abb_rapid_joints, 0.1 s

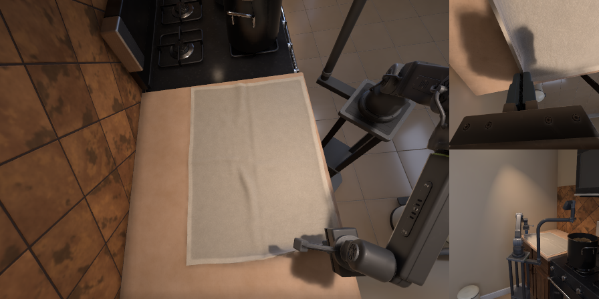R joints -18 41 75 -2 68 64, 511 104 64, -5 -6 -100, -71 -70 8, 3. Camera 629 -67 704, -21 -33 -92, -66 74 -12
MoveAbsJ [-17.6,40.7,75.3,-2.3,67.9,63.9], vmax, fine, tool0;
g_MoveTo 2.6;

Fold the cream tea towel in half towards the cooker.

MoveAbsJ [-16.6,36.6,77.9,-2.4,69.4,62.9], vmax, fine, tool0;
g_MoveTo 0.4;
